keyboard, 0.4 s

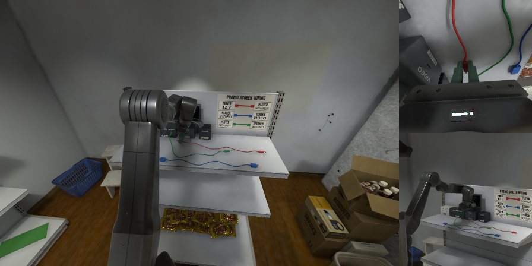R -107 487 706, -25 97 4, -18 0 -98, 10. Base. Camera 524, 0 53 85, 100 0 0

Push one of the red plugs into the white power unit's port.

> a37 r28 w6 e13 x10
